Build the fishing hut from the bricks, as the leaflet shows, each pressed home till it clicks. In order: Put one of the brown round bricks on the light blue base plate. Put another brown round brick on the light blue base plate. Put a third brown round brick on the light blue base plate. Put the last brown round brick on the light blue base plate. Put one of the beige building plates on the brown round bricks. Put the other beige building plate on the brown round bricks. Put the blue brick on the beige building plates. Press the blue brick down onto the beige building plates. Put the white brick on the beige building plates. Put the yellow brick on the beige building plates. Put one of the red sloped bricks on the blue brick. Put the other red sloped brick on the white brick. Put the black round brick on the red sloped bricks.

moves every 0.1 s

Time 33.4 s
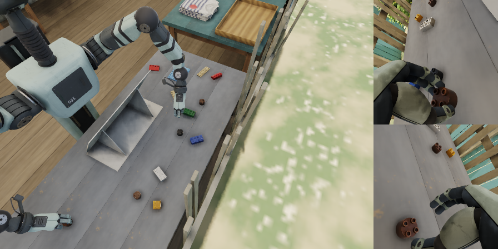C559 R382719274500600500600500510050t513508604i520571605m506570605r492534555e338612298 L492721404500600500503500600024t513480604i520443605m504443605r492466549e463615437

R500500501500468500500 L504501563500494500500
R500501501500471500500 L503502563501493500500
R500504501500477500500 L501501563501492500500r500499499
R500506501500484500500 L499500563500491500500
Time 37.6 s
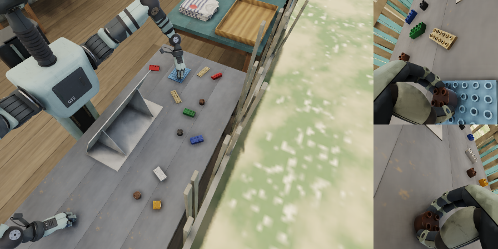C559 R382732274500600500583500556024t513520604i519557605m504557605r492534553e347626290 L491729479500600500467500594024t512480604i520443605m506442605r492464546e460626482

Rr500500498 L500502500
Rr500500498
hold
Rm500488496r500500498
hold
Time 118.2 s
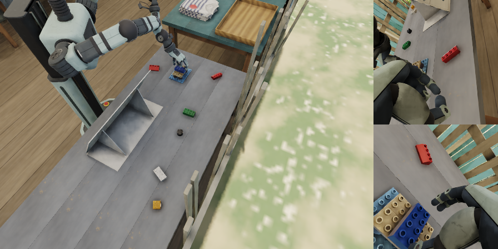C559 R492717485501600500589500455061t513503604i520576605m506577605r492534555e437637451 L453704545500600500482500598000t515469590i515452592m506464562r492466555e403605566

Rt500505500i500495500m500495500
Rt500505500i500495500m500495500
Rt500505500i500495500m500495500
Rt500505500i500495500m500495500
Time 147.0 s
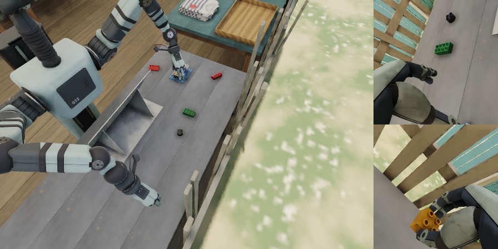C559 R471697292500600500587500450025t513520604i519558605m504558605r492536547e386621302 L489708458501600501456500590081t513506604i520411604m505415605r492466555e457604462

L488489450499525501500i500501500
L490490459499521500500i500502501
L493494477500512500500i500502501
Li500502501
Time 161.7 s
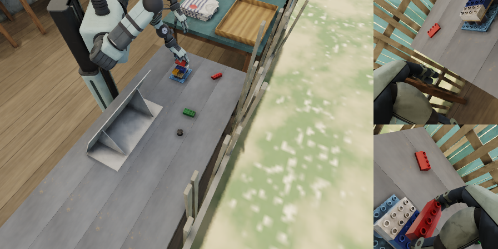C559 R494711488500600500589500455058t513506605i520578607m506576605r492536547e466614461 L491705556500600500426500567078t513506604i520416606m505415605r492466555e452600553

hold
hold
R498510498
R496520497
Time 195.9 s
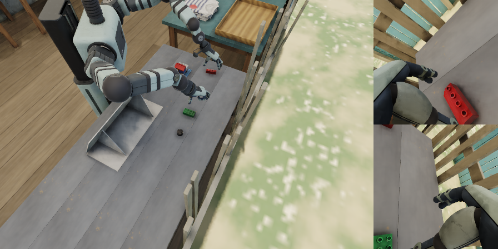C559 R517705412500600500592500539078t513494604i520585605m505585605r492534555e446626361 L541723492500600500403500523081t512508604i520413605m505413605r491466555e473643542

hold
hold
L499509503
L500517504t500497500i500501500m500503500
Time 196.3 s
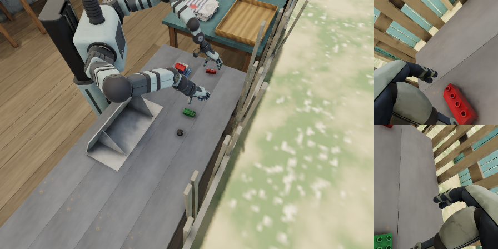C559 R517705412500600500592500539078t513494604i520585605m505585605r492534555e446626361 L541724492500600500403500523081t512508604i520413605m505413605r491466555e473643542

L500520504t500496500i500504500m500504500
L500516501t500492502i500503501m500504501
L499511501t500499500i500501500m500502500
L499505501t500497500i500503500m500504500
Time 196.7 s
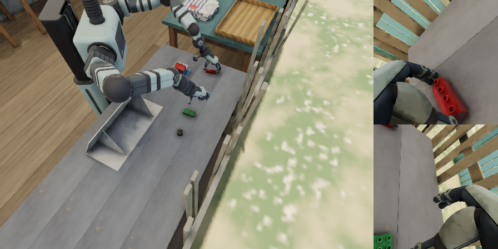C559 R517705412500600500592500539078t513494604i520585605m505585605r492534555e446626361 L541732493500600500403500523073t512502605i520415606m505417605r491466555e474648541

L499502501i500502500m500505500
Lt500498499i500500499m500505500
L499500501t500497499i500497498m500505500
Lt500496500i500497498m500505500
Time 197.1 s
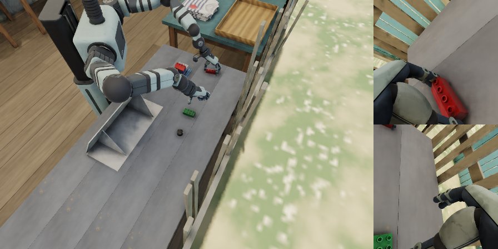C559 R517705412500600500592500539078t513494604i520585605m505585605r492534555e446626361 L542732493500600500403500523065t513500604i519421607m505423605r491466555e474648541

Lt500494500i501495498m500505500
Lt500499500i501492498m500502500
Lt500486500i500498499m500505499r500500499
Lt501474498i499506501m500512498r500500498
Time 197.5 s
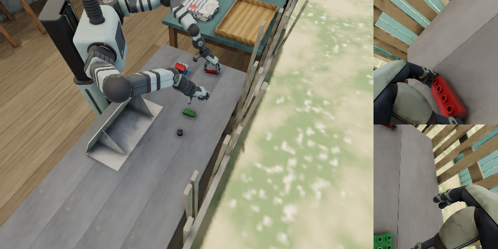C559 R517705412500600500592500539078t513494604i520585605m505585605r492534555e446626361 L541732493500600500403500523065t513498604i520416606m505425605r491466555e474648541

Lt502465495i499514502m500516497
Lt501470495m500519497r500500498
L499498501t501469494i500511501m500522496r500500498
L498491501r500500498
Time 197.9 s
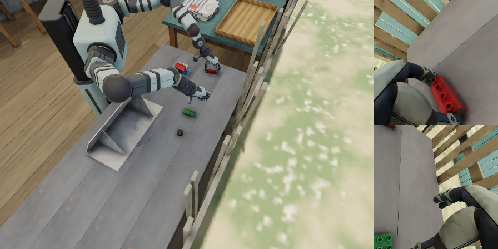C559 R517705412500600500592500539078t513494604i520585605m505585605r492534555e446626361 L541732493500600500403500523058t513493605i519422607m505423605r491466552e474648541

L496482501r500500498
L490470501500502500500r500500498
L482462501500504500500
L468462502500506500500r500499498
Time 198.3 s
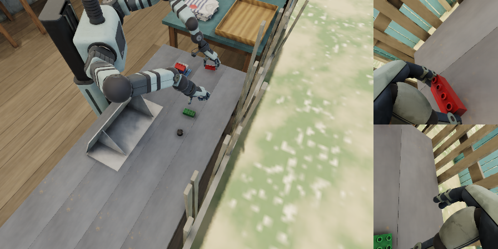C559 R517705412500600500592500539078t513494604i520585605m505585605r492534555e446626361 L538722493500600500403500525058t513493605i520422607m506423605r491466550e472640545

L457468502500507500500e484477527
L451476502500508500500e483483527
L449480502500508500500r500499498e482484525
L448481502500508501500e482484522
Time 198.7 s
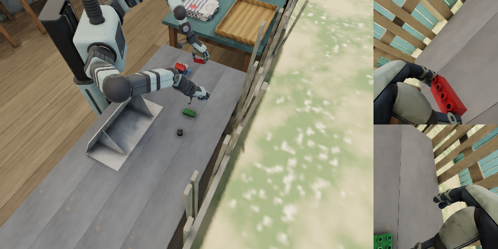C559 R517705412500600500592500539078t513494604i520585605m505585605r492534555e446626361 L519711494501600500407501536058t513493605i520422607m506423605r491465548e464631556

L448481502500507501500e482485520
L450489503500507501500
L456500503500507501500
L473513502500505500500
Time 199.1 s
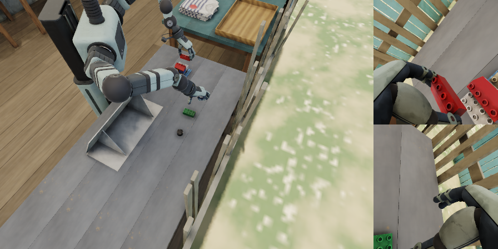C559 R517705412500600500592500539078t513494604i520585605m505585605r492534555e446626361 L499706494500600500411500545058t513493605i520422607m506423605r491465547e458627564

L489520501500503500500
L498516501
hold
hold
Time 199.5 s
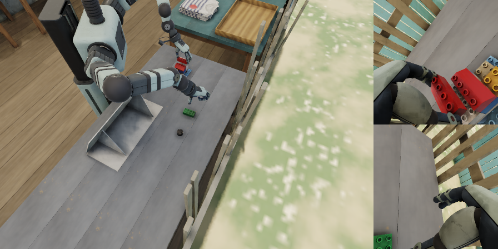C559 R517705412500600500592500539078t513494604i520585605m505585605r492534555e446626361 L496712495500600500412500547058t513493605i520422607m506423605r491465547e459630565

hold
hold
hold
L500500499
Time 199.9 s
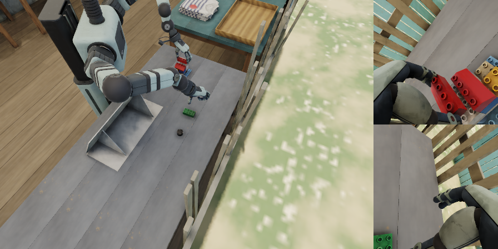C559 R517705412500600500592500539078t513494604i520585605m505585605r492534555e446626361 L496712495500600500412500547058t513493605i520422607m506423605r491465547e459630565

hold
hold
hold
L498501502500501500500
L498504502
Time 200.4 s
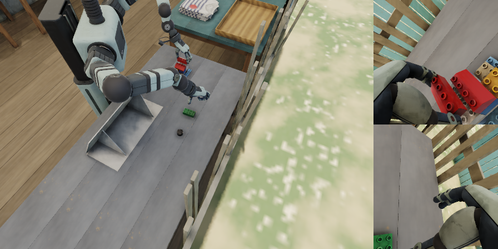C559 R517705412500600500592500539078t513494604i520585605m505585605r492534555e446626361 L496712494500600500412500548058t513493605i520422607m506423605r491465547e459630565

L499509502
L500512501
L499511499
L497508498
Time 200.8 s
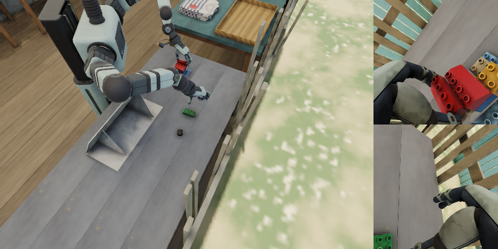C559 R517705412500600500592500539078t513494604i520585605m505585605r492534555e446626361 L496717495500600500412500548058t513493605i520422607m506423605r491465547e460633565

L497504499
L497503500
L499502500
L500502500
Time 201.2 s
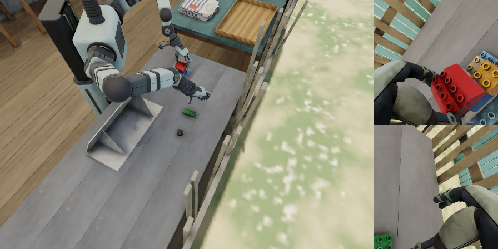C559 R517705412500600500592500539078t513494604i520585605m505585605r492534555e446626361 L496718494500600500412500548058t513493605i520422607m506423605r491465547e461634564

L500501500
hold
hold
L499499501
L499497502
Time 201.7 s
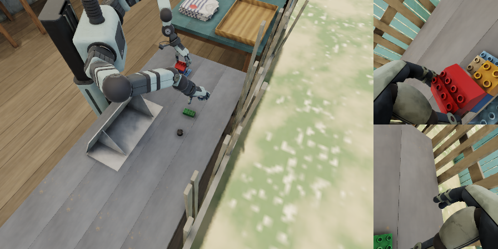C559 R517705412500600500592500539078t513494604i520585605m505585605r492534555e446626361 L496718494500600500412500548058t513493605i520422607m506423605r491465547e461634564

L499498501
L498499500
L498501499
L499502500
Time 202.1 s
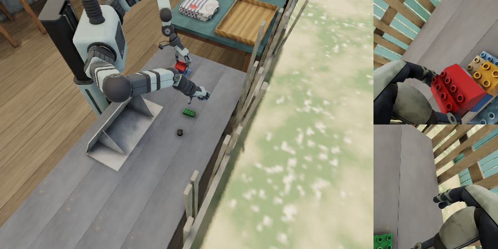C559 R517705412500600500592500539078t513494604i520585605m505585605r492534555e446626361 L496718494500600500412500548058t513493605i520422607m506423605r491465547e461634564

L500502500
hold
hold
L499503500t501464491i499512501m499524496r500499500
L499507500t502458488i499516501m499527495
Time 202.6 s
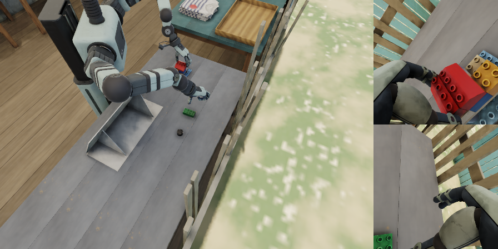C559 R517705412500600500592500539078t513494604i520585605m505585605r492534555e446626361 L496719494500600500412500548058t513494605i520423607m506424605r491464547e461634564

L500511500t502457487m499527494
L500514501t503457487e504512500
Lt504455486i499516500m500524494e503513502
L499511501
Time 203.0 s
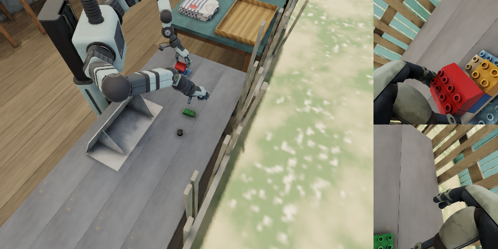C559 R516705412500600500592500539078t513494604i520585605m505585605r492534555e447626361 L496720494501600499412501548057t512495604i519424607m505425605r491464547e462636564

hold
hold
R492504490500508500500t500502500i500498500m500498500 L499505502t503465493i499512501m500518498
R484509478500517500500t500506500i500495500m500494500 L498501502t501487500i500504501m500506500
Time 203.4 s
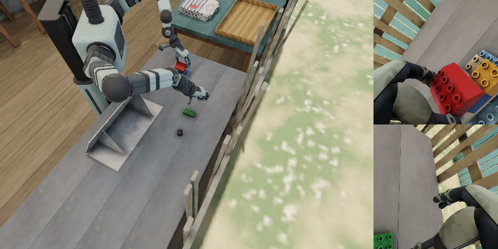C559 R515705411500600500594500535077t513495604i520584605m505585605r492534555e446626361 L496720494501600500412501548057t512495604i519424607m506425604r491464547e462636564

R477513469500524500500t500509500i500492500m500491500 L499500502t500501500i499500500m500500501
R474514464500529500500t500510500i500490500m500489500 L499500501i499500500m499500500
R471515461500532500500t500505500i500496500m500495500 Lt499500500
R470515460499532500500t500505500i500496500m500495500 L498498501t499500500i500499500m500499500
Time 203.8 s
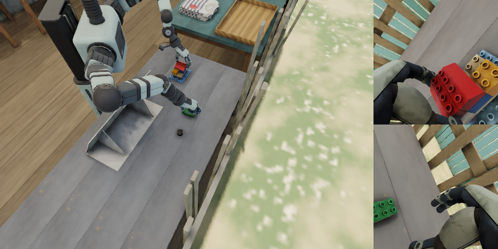C559 R506712396500600501600500496057t513505605i520574606m505574605r492534555e438630354 L496720494500600500412500548062t512498604i519423607m505424605r491464547e461636564

R472514463499530500500t500501500i500501500m500499500 L499496501t500502500i501498500m500497500
R474514467499527500500t500511500i500495500m500495500r500500499 L499494501t500505500i501494499m501493500r500501502
R480515475499521500500t500501500i500499500m500499500r500500501e500506498 L499489502t500510499i501492498m500491500r500501504
R487514485499514500500t500501500i501500500 L499483505t500508500i500493498m500494500r500501504
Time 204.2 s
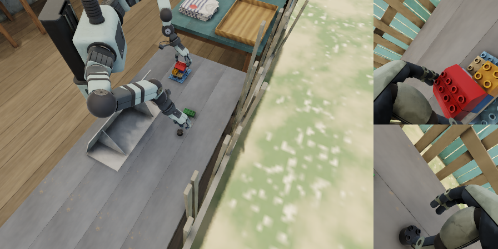C559 R496718383501600500591500459048t513511605i520572606m505571605r492534555e434634351 L496717494500600500412500548073t512503604i520417606m505417605r491465549e461634565

R493509494i500499500m501500500r500500501 L498479518500502500500t500504500i500495498m500498500r500501505
R497503499500502500500 L496479533500505500500i500496499r500501504
Rm500499500 L493483549500506500500r500501504
R499499501 L492487558500507500500i500496499
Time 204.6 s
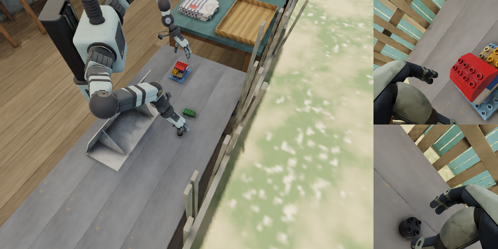C559 R494721381500600501589500454050t513508605i520571606m506571605r492534556e435634351 L495710503500600500415500552080t512507604i520414605m505415605r491466554e448632577

L492491563500507500500
L492494564500507500500t501499500
L491494563500507500500
L491494561500507500500i500501500
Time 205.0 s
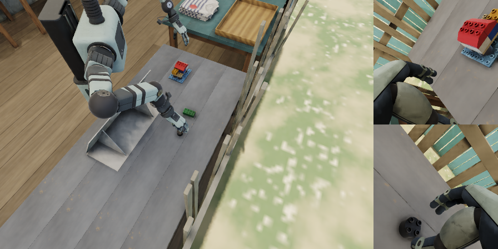C559 R494720381500600500589500454050t513508605i520571606m505571605r492534556e435635351 L492706533501600500421501561080t513506604i520411604m505415605r491466555e423642594

L492494553500506500500
L494495544501505500500i500502501
L496497526501503501500i500502501
Li500503501
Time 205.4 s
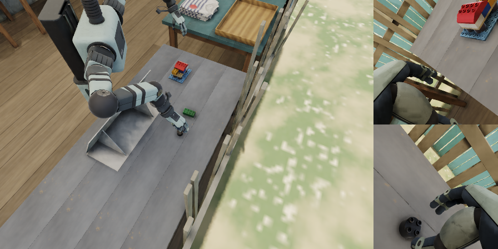C559 R494720381500600500589500454050t513508605i520571606m505571605r492534556e435634351 L489705551500600499426501567079t513506604i520413605m505415605r491466555e411650597

hold
hold
hold
hold
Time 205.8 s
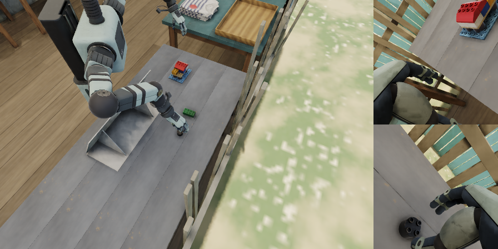C559 R494720381500600500589500454050t513508605i520571606m505571605r492534556e435634351 L489704551500600500426500567078t513506604i519415606m505415605r491466555e412649597

R500512500
R500524500t500501500i500499500m500498500
R500526499t500504500i500496500m500496500
R500519499500500500500m500495500
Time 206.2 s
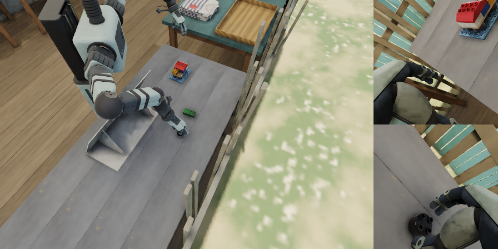C559 R495729381500600500589500454046t513510605i520569606m505568605r492534556e438637352 L489705551500600500425500567078t513506604i519415606m505415605r491466555e412649597

R499511500t500504500i500496500m500495500
R499506501t500504500i500495500m500495500
Rt500504500i500495500m500495500
R500501499t500504500i500495500m500495500
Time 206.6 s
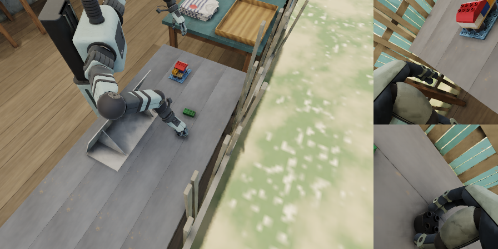C559 R495731381500600500589500454035t513515605i520563606m505562605r492534556e440638353 L489705551500600500425500567078t513506604i519415606m505415605r491466555e412649597

Rt500504500i500494500m500495500
R499499499t500504500i500494500m500495500
Rt500505500i500494500m500495500
Rt499500500i500494500m501500500
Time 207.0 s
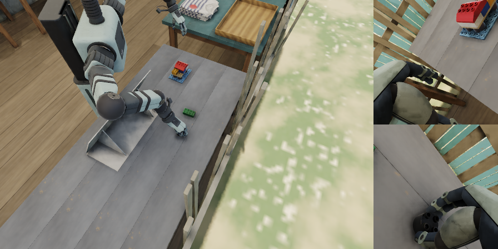C559 R495731381500600500589500454028t513517605i520558606m505558605r492534556e440638352 L489704551500600500425500567078t513506604i519415606m505415605r491466555e412649597

Rt500505499i500497499m500498499
Rt501515497i499494498m500494498r500500498
R499498500t502521494i499492497m499492497
R499491500r500500497
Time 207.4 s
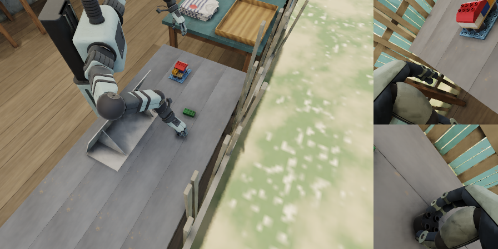C559 R495731381500600500589500454025t513519604i520557605m505557605r492534554e439638352 L489705551500600500425500567078t513506604i519415606m505415605r491466555e412649597

R500483502500499500500i499490497m500491497
R504475513500495500500r500500498
R507471528500490500500t501518495r500500498
R511475543500485500500r500500498
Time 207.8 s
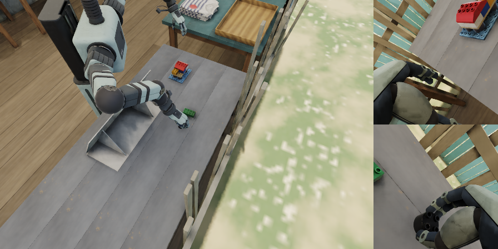C559 R497721388500600500593500463025t513519604i520557605m505557605r492534552e440632355 L489704551500600500425500567078t513506604i519415606m505415605r491466555e412649597

R512483553499481500500e530478527
R512488560500480500500t502518495r500500498e534482532
R511490562500480500500t502519495m499490497r500500498e534485536
R509490562500480500500t502522494i498488497m499489496
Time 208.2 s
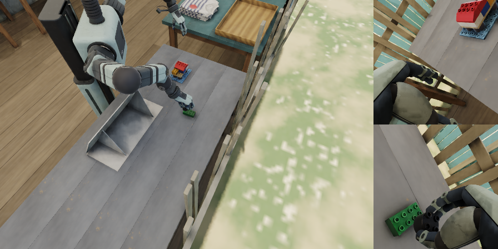C559 R502716414500600499600500491025t513519604i520556605m505557605r492534549e454624368 L489705551500600500425500567078t513506604i519415606m505415605r491466555e412649597

R505490563501480500500t502523493m499488496r500501498 L499499500
R502490562501481500500t503524492i498487496m500488495
R500490563501481500500
R498490562500482500500r500501499
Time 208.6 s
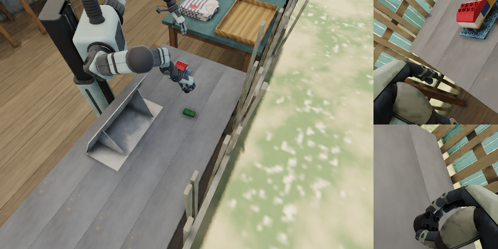C559 R503712440500600500598500518024t514519604i520556605m505557605r492535548e463618385 L489705551500600500425500567078t513506604i519415606m505415605r491466555e412649597

R496491561500482500500t502524492e516496538
R493491561501482500500
R491492559501482500500
R489492560501482500500
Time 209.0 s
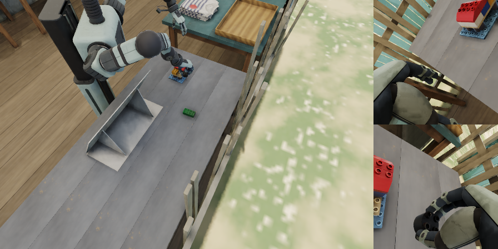C559 R500709466500600500590500543024t514519604i520556605m505557605r492536547e469616401 L489705551500600500425500567078t513506604i519415606m505415605r491466555e412649597

R487492561500483500500
R487493557500484500500
R488496549501486500500
R492504532501491500500t502526492i498487496r500501500e506510521
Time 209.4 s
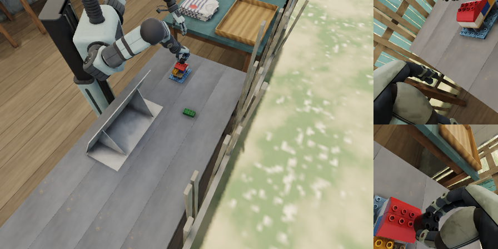C559 R495707488500600500579501561024t514519604i520556605m505557605r492536547e471615417 L489705551500600500425500567078t513506604i519415606m505415605r491466555e412649597

R495510518501495500500
R497509507
hold
hold
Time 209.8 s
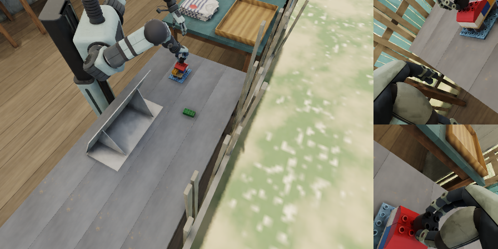C559 R495710492499600500577500564024t514520605i520556605m505557605r492537547e472618421 L489705551500600500425500567078t513506604i519415606m505415605r491466555e412649597

hold
hold
R500499499500499500500
R500499498
R500499497
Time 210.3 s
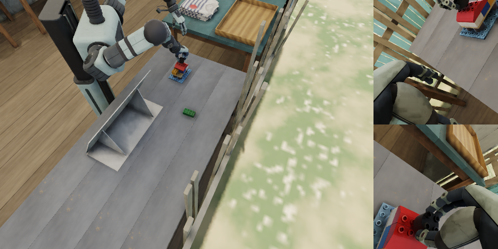C559 R495710491499600500577500564024t514520605i520556605m505557605r492537547e472618421 L489705551500600500425500567078t513506604i519415606m505415605r491466555e412649597

hold
hold
hold
R498503499
R497507498
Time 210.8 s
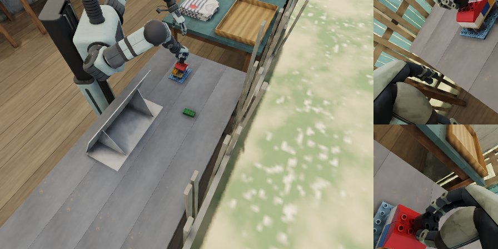C559 R495710491499600500577500564024t514520605i520556605m505557605r492537547e472618421 L489705551500600500425500567078t513506604i519415606m505415605r491466555e412649597

R497507498
R498505499
R500504499
R501503499
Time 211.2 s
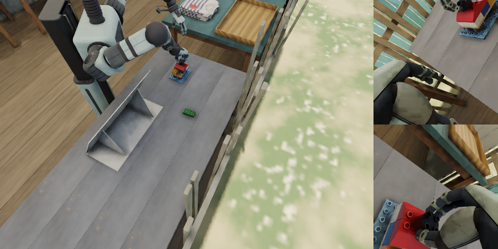C559 R494713491499600500577501564024t514520605i520556605m505557605r492537547e473620421 L489705551500600500425500567078t513506604i519415606m505415605r491466555e412649597

hold
hold
R500503499t501526491
R500506498
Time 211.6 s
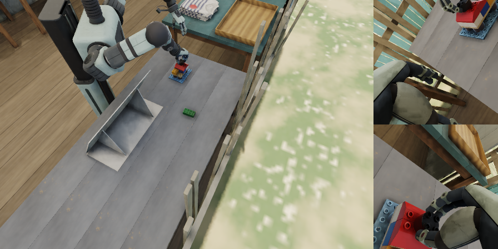C559 R495714491499600500577500564024t513519605i520556605m505556605r492537547e474620421 L489704551500600500425500567078t513506604i519415606m505415605r491466555e412649597

R500508498
R500510498
R500509499
hold
